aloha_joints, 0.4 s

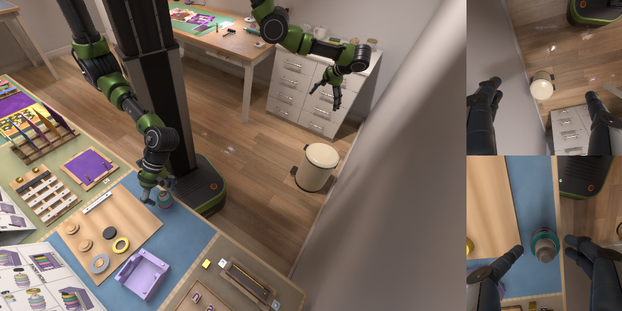R joints -8 -7 89 -39 -79 -91, 427 -234 80, 0 3 -100, -28 96 3, 64, tips 0 -42 146, 12 39 146, -12 40 147. L joints 41 33 51 -27 -113 -45, 443 594 168, 0 0 -100, -100 0 0, 126, tips 0 75 145, 12 -74 147, -12 -74 147. Torso joints 843. Base. Camera 882 -278 761, -51 40 -76, 59 81 3
[0.712, 0.570, 0.888, -0.474, -1.979, -0.785, 1.00, 0.000, 0.075, 0.145, 0.012, -0.074, 0.147, -0.012, -0.074, 0.147, -0.144, -0.116, 1.554, -0.679, -1.370, -1.593, 0.51, 0.000, -0.042, 0.146, 0.012, 0.039, 0.146, -0.012, 0.040, 0.147, 0.843, 0.000, 0.000, 0.000]

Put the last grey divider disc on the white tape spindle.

[0.712, 0.570, 0.887, -0.474, -1.979, -0.785, 1.00, 0.000, 0.075, 0.145, 0.012, -0.074, 0.147, -0.012, -0.074, 0.147, -0.072, -0.143, 1.715, -0.651, -1.386, -1.796, 0.51, 0.000, -0.041, 0.146, 0.012, 0.039, 0.146, -0.012, 0.041, 0.147, 0.843, 0.000, 0.000, 0.000]
